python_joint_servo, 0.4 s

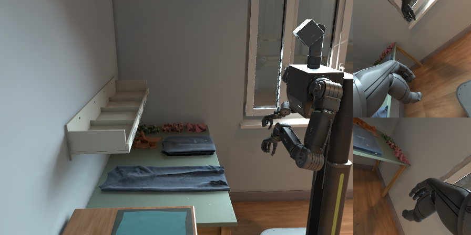R joints -67 2 41 127 10 -31 47, 110 -487 121, 16 -10 -98, 54 -82 17, 34, tips 13 16 104, 17 63 105, 3 63 105, -10 62 102, -23 64 92. L joints 14 18 -83 120 6 -68 10, 198 -105 103, 8 2 -100, -24 97 0, 33, tips 12 -16 104, 18 -62 105, 3 -62 106, -10 -62 102, -23 -64 92. Torso joints 831. Base. Camera 753 1542 867, -1 -95 -31, -100 2 -2
right.servo_j([-1.162, 0.037, 0.707, 2.222, 0.170, -0.534, 0.812])
right.gripper.move(0.034)
right.move_thumb(0.013, 0.016, 0.104)
right.move_index(0.017, 0.063, 0.105)
right.move_middle(0.003, 0.063, 0.105)
right.move_ring(-0.010, 0.062, 0.102)
right.move_little(-0.023, 0.064, 0.092)
left.servo_j([0.250, 0.313, -1.444, 2.094, 0.098, -1.186, 0.176])
left.gripper.move(0.033)
left.move_thumb(0.012, -0.016, 0.104)
left.move_index(0.018, -0.062, 0.105)
left.move_middle(0.003, -0.062, 0.106)
left.move_ring(-0.010, -0.062, 0.102)
left.move_little(-0.023, -0.064, 0.092)
torso.move(0.831)
base.move(0.000, 0.000, 0.000)

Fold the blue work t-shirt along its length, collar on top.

right.servo_j([-1.081, 0.105, 0.589, 2.299, 0.112, -0.689, 0.746])
right.gripper.move(0.010)
right.move_thumb(0.014, 0.027, 0.102)
right.move_index(0.017, 0.055, 0.104)
right.move_middle(0.003, 0.057, 0.104)
right.move_ring(-0.010, 0.061, 0.102)
right.move_little(-0.024, 0.063, 0.092)
left.servo_j([0.225, 0.447, -1.348, 2.168, 0.111, -1.153, 0.253])
left.gripper.move(0.029)
left.move_thumb(0.013, -0.018, 0.104)
left.move_index(0.018, -0.061, 0.105)
left.move_middle(0.003, -0.061, 0.106)
left.move_ring(-0.010, -0.061, 0.102)
left.move_little(-0.023, -0.063, 0.092)
